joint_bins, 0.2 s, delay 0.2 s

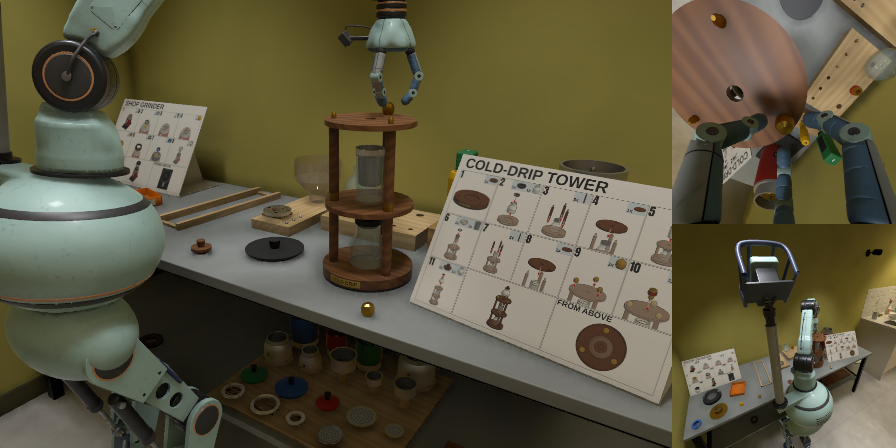R joints 47 28 77 4 69 -48, 383 -410 360, -1 -3 -100, 100 0 -1, 46, tips 0 -30 146, 29 17 147, -26 15 146. Torso joints 280. Base. Camera -578 -904 473, 79 51 -34, 54 -84 0

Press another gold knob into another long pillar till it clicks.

141 121 137 129 127 112 81 128 128 128 128 128 128 128 128 128 128 128 128 128
